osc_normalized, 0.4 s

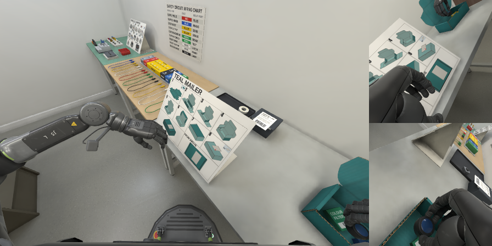R 102 -473 949, 0 0 -100, 73 68 0, 28, tips 15 23 124, 21 68 126, 4 65 125, -13 60 122, -28 63 109. L 340 114 967, 0 -26 -96, 0 96 -26, 38, tips 15 -20 124, 21 -73 125, 4 -73 125, -12 -73 121, -28 -75 109. Base. Camera 88 0 1383, 67 1 -74, 1 -100 0

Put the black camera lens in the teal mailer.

[0.004, -0.003, -0.075, 0.000, 0.000, 0.000, 0.71, 0.000, 0.000, 0.000, 0.000, 0.000, 0.000, 0.000, 0.000, 0.000, 0.000, 0.000, 0.000, 0.000, 0.000, 0.000, 0.000, 0.000, 0.000, 0.000, 0.000, 0.000, 0.21, 0.000, 0.000, 0.000, 0.000, 0.000, 0.000, 0.000, 0.000, 0.000, 0.000, 0.000, 0.000, 0.000, 0.000, 0.000, 0.000, 0.000, 0.000]
